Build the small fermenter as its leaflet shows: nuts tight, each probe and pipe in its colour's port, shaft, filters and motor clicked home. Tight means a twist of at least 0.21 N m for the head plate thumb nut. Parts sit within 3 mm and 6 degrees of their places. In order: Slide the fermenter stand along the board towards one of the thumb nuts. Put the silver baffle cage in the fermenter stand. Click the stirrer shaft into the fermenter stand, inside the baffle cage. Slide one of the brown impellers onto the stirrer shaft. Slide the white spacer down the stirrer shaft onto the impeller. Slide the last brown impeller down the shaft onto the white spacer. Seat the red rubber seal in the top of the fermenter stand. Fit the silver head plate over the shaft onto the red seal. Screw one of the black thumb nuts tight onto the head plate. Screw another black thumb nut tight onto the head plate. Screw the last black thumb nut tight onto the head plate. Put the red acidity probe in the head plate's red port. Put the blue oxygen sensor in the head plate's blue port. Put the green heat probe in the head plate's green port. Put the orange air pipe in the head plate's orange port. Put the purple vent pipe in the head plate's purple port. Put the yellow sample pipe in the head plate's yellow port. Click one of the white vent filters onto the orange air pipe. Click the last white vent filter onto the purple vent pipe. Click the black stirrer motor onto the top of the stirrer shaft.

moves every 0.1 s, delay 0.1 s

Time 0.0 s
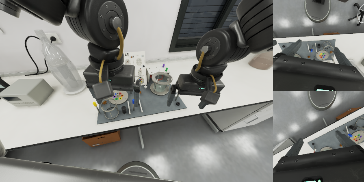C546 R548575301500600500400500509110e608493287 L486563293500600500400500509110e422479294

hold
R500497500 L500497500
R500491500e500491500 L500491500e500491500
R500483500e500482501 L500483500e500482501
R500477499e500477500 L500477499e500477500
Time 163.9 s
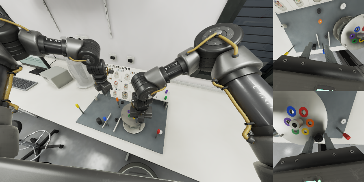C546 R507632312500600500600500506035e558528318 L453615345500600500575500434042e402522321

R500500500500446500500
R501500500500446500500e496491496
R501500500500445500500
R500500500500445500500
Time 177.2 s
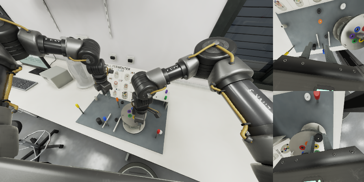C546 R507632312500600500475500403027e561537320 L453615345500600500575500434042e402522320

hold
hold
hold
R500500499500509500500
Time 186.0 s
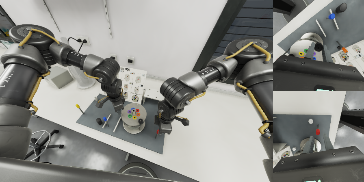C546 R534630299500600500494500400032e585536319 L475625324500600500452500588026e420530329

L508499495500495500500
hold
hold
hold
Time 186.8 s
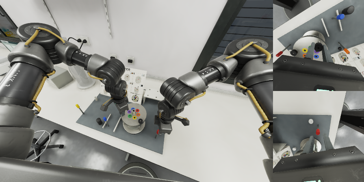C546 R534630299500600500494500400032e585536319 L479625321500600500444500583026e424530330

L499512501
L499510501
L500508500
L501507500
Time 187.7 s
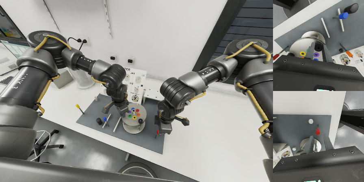C546 R534630299500600500494500400032e585536319 L479631322500600500445500583026e425535331

L500504500
L500507499500504500500
L500505499500523500500
L500502500500543500500e501497500
L500500500500553500500
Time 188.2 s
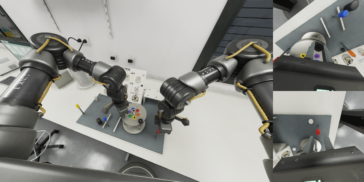C546 R534630299500600500494500400032e585536319 L479633321500600500456500590025e425537331

L500500500500555500500
L500500500500556500500e501496499
L500500500500555500500
L500500500500555500500
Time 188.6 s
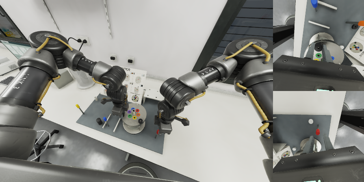C546 R534630299500600500494500400032e585536319 L479633321500600500535500594025e426535331

L500500500500556500500e503496499
L500500500500555500500
L500500500500555500500
L500500501500555500500e503496499
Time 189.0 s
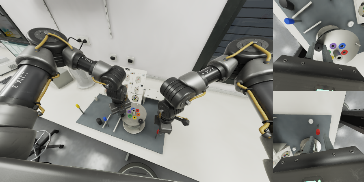C546 R534630299500600500494500400032e585536319 L479633322500600500592500539025e426533331

L500501501500556500500
L500500501500555500500
L500500501500555500500e504495499
L500500500500555500500
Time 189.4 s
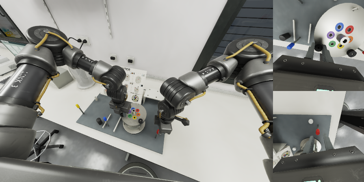C546 R534630299500600500494500400032e585536319 L478633322500600500591500459025e427532331

L500501500500556500500
L500501500500556500500
L500501501500555500500e503496499
L500501500500555500500
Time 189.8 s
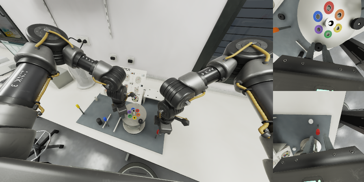C546 R534631299500600500494500400032e585536319 L478633322500600500532500405025e428531330

L500501500501556500500
L500501500500556500500e503496499
L500501500500556500500
L500501500500555500500
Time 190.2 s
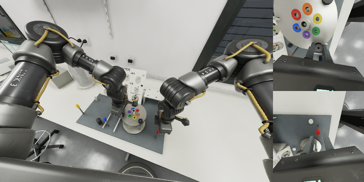C546 R534630299500600500494500400032e585536319 L478633321500600500452500412025e429529330

L500501500500555500500e503496499
L500501500500555500500
L500501500500552500515
L500501500500533500511
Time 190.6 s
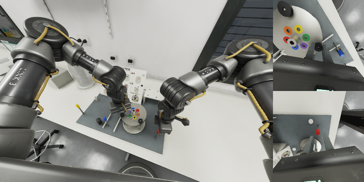C546 R534630299500600500494500400032e585536319 L478633322500600500403500475025e430527330

L500501500500513500500
hold
hold
hold
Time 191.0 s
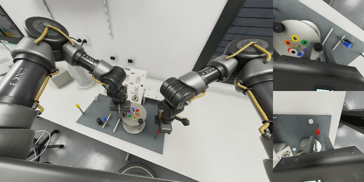C546 R534630299500600500494500400032e585536319 L479633322500600500400500505036e430527329

L500500500500496500500
L500500500500477500500e500499500
L500500500500457500500
L500499500500447500500
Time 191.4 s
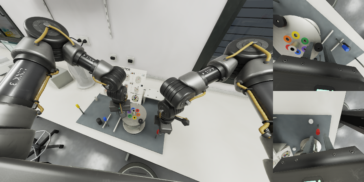C546 R534630299500600500494500400032e585536319 L478633322500600500402500482036e430527329

L500500500500445500500
L500500499500445500500e498503501
L500500499500446500500
L500500499500445500500
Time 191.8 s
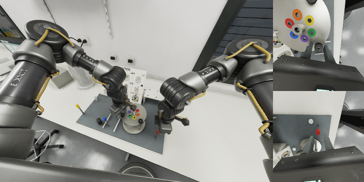C546 R534630299500600500494500400032e585536319 L479633322500600500446500416036e429529330

L500501500500446500500e498504501
L500500500500445500500
L500499500501444500500
L500499500501445500500e500501500
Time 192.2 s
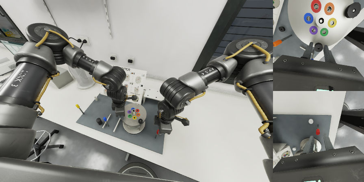C546 R534631299500600500494500400032e585536319 L478633321500600500524500403036e428531330

L500500500500446500500
L500500500500446500500
L500500500500446500500
L500500500500444500500e498504501
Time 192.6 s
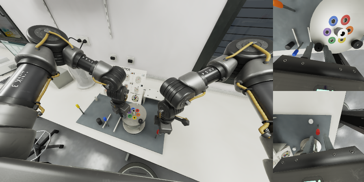C546 R534630299500600500494500400032e585536319 L478633322500600500586500449036e427532331

L500500500500444500500
L500500499500445500500e500502500
L501500499500446500500
L501500500500445500500
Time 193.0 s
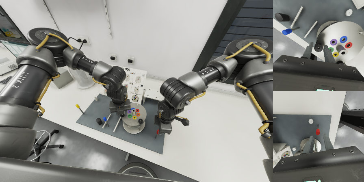C546 R534630299500600500494500400032e585536319 L478633321500600500596500528036e427533331

L500500500500445500500e498504501
L500500500500445500500
L500500500500445500500
L500500500500446500500e500501500
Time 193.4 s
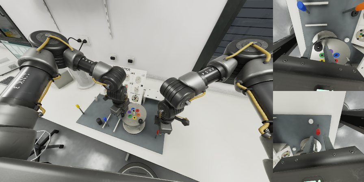C546 R534630299500600500494500400032e585536319 L479633322500600500545500589036e426535331

L499499500500445500500
L499499499500445500500
L500500499500444500500
L500501500500445500500e499503501
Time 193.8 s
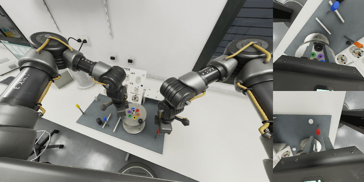C546 R534630299500600500494500400032e585536319 L478633321500600500466500594036e425536331

L500501500500449500500
L500500500500468500500
L500500500500488500500
hold
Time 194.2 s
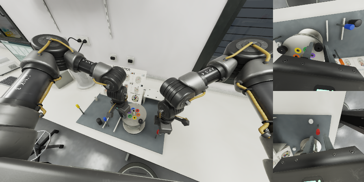C546 R534631299500600500494500400032e585536319 L479633322500600500419500559036e425538332

L500500499500500500464
hold
L500500500
hold
hold
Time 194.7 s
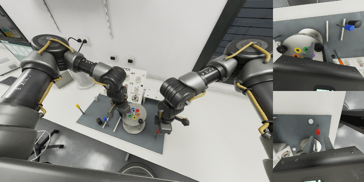C546 R534631299500600500494500400032e585536319 L478633321500600500419500559026e425538332

hold
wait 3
L500499500500523500500
L500499500500545500500e501494499
L500499500500554500500
